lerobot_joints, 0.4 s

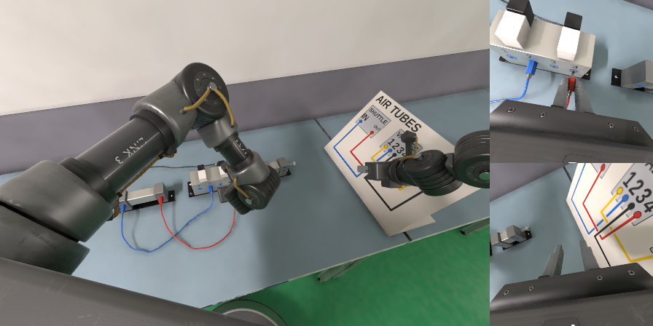R joints 101 49 -121 117 -35 -34 -51, 592 -276 177, 64 17 -75, 26 -97 0, 32. L joints 92 -10 -141 104 -73 -34 59, 520 140 51, 57 29 -76, 45 -89 0, 14. Torso joints 779. Base. Head 12 50. Camera 126 15 671, 64 13 -76, 20 -98 0
{"right_j1.pos": 100.5, "right_j2.pos": 49.5, "right_j3.pos": -121.5, "right_j4.pos": 117.0, "right_j5.pos": -35.2, "right_j6.pos": -33.9, "right_j7.pos": -50.7, "right_grip.pos": 29, "left_j1.pos": 92.5, "left_j2.pos": -10.0, "left_j3.pos": -140.8, "left_j4.pos": 104.4, "left_j5.pos": -73.3, "left_j6.pos": -34.0, "left_j7.pos": 58.9, "left_grip.pos": 13, "t1.pos": 778.7, "forward.pos": 0.0, "left.pos": 0.0, "turn_left.pos": 0.0, "pan.pos": 11.5, "tilt.pos": 49.5}

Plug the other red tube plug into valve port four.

{"right_j1.pos": 100.5, "right_j2.pos": 49.3, "right_j3.pos": -121.5, "right_j4.pos": 116.7, "right_j5.pos": -35.2, "right_j6.pos": -33.8, "right_j7.pos": -50.7, "right_grip.pos": 29, "left_j1.pos": 92.7, "left_j2.pos": -8.2, "left_j3.pos": -141.0, "left_j4.pos": 102.6, "left_j5.pos": -71.0, "left_j6.pos": -34.3, "left_j7.pos": 54.9, "left_grip.pos": 0, "t1.pos": 778.7, "forward.pos": 0.0, "left.pos": 0.0, "turn_left.pos": 0.0, "pan.pos": 11.4, "tilt.pos": 49.5}
